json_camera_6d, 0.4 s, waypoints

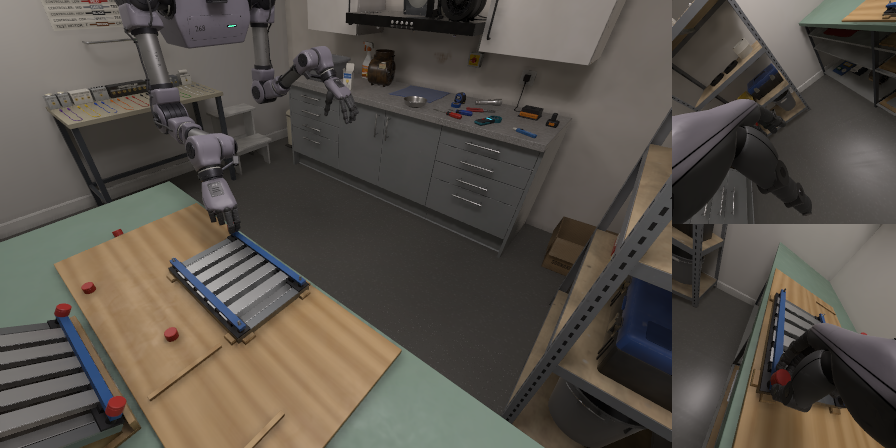R -299 3 933, -1 80 60, 51 52 -68, 19, tips 15 30 123, 22 64 125, 5 64 126, -11 40 60, -27 38 55. L 5 -423 1277, -2 80 60, -75 -40 52, 96, tips 15 12 123, 26 -105 124, 5 -106 125, -16 -106 122, -40 -102 103. Base. Camera 634, 2 -80 -60
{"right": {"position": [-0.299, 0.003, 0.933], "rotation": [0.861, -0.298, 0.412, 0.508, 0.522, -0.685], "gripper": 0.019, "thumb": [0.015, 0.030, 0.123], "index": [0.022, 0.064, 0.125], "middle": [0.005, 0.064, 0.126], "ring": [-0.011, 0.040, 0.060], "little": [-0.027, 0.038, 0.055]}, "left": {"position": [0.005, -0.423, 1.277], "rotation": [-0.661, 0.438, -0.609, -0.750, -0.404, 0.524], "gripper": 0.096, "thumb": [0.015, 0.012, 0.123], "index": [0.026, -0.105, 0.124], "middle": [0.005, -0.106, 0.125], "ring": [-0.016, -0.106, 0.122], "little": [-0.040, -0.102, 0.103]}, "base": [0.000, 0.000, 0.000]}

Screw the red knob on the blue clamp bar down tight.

{"right": {"position": [-0.298, 0.004, 0.932], "rotation": [0.933, 0.226, -0.280, -0.360, 0.551, -0.753], "gripper": 0.004, "thumb": [0.017, 0.041, 0.120], "index": [0.022, 0.057, 0.124], "middle": [0.005, 0.055, 0.122], "ring": [-0.011, 0.041, 0.057], "little": [-0.027, 0.038, 0.053]}, "left": {"position": [0.004, -0.423, 1.278], "rotation": [-0.661, 0.437, -0.609, -0.750, -0.405, 0.524], "gripper": 0.096, "thumb": [0.015, 0.012, 0.123], "index": [0.026, -0.105, 0.124], "middle": [0.005, -0.106, 0.125], "ring": [-0.016, -0.106, 0.122], "little": [-0.040, -0.102, 0.103]}, "base": [0.000, 0.000, 0.000]}
